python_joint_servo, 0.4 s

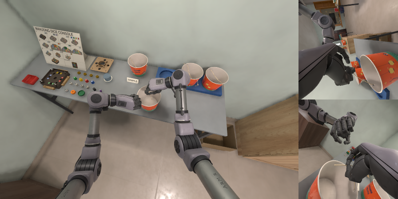R joints 39 -10 75 52 -98 -71, 586 1 991, 5 39 -92, -3 92 39, 0, tips 14 41 108, 21 49 109, 5 45 63, -12 43 56, -28 40 51. L joints 20 8 87 -107 87 39, 532 65 1022, 68 -55 -48, 62 78 -1, 4, tips 16 -33 109, 22 -60 110, 5 -43 74, -11 -40 66, -27 -37 59. Torso joints 501. Base. Head 0 62. Camera 224 0 1596, 47 0 -88, 0 -100 0
right.servo_j([0.680, -0.179, 1.314, 0.914, -1.716, -1.236])
right.gripper.move(0.000)
right.move_thumb(0.014, 0.041, 0.108)
right.move_index(0.021, 0.049, 0.109)
right.move_middle(0.005, 0.045, 0.063)
right.move_ring(-0.012, 0.043, 0.056)
right.move_little(-0.028, 0.040, 0.051)
left.servo_j([0.341, 0.134, 1.525, -1.861, 1.523, 0.675])
left.gripper.move(0.004)
left.move_thumb(0.016, -0.033, 0.109)
left.move_index(0.022, -0.060, 0.110)
left.move_middle(0.005, -0.043, 0.074)
left.move_ring(-0.011, -0.040, 0.066)
left.move_little(-0.027, -0.037, 0.059)
torso.move(0.501)
base.move(0.000, 0.000, 0.000)
head.move(0.001, 1.083)

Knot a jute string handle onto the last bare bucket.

right.servo_j([0.760, -0.196, 1.107, 0.810, -1.665, -1.087])
right.move_thumb(0.016, 0.047, 0.106)
right.move_index(0.020, 0.043, 0.106)
right.move_little(-0.027, 0.040, 0.051)
left.servo_j([0.191, 0.144, 1.569, -1.855, 1.472, -0.122])
left.move_thumb(0.015, -0.033, 0.109)
left.move_middle(0.005, -0.044, 0.074)
left.move_ring(-0.012, -0.040, 0.066)
left.move_little(-0.027, -0.038, 0.059)
